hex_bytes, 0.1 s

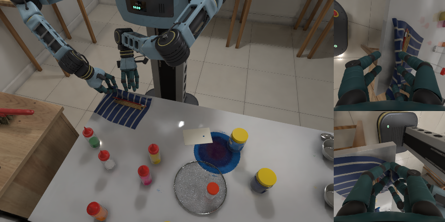R -278 693 648, 42 88 21, 27 -34 90, 0, tips 19 -4 132, 19 7 133, -19 8 133, -19 -7 133. L -188 699 655, 6 82 -57, -7 -57 -82, 36, tips 19 26 131, 19 -26 131, -19 -26 131, -19 26 131. Base. Camera 735, -3 80 59, 100 4 0

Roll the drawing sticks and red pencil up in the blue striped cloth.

800800800800800800FFF800800800800800800800800800800800800800800800800800800ACF800800800800800800800800800800800800800800800
